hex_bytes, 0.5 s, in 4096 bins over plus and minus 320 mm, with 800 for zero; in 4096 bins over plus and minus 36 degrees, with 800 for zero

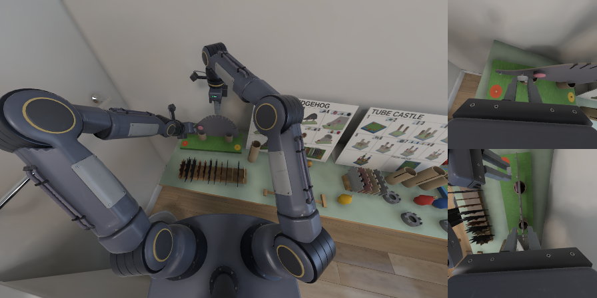R -29 450 543, 0 100 0, 9 0 100, 20. L -165 568 519, 26 76 60, 96 -26 -9, 21. Base. Head 0 54. Camera 683, 0 82 58, 100 0 0

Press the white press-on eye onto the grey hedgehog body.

80F7F9848800800800D097D27FE847800800800FFF800800800800800
